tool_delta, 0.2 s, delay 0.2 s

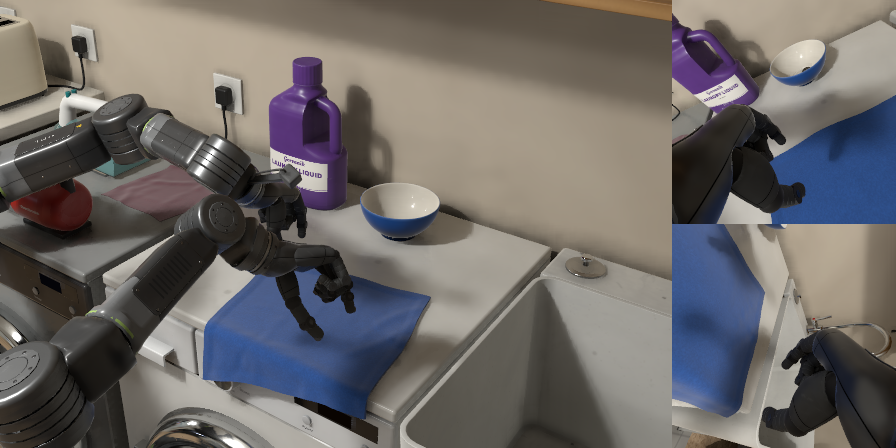R 1 659 921, 49 81 -31, 65 -11 75, 34, tips 15 13 124, 15 80 125, 6 44 74, -10 40 66, -21 39 59. L -66 670 1144, 22 98 1, -39 9 -91, 33, tips 15 -14 124, 15 -81 125, 6 -43 75, -10 -40 66, -21 -39 59. Camera 1615, 0 49 87, 100 -1 0

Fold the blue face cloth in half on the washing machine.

R524565541489482474499t500499500i500500500m500500500r499500500l500500500 L465561492493508498499t500500500i500500500m500500500r500500500l500500500
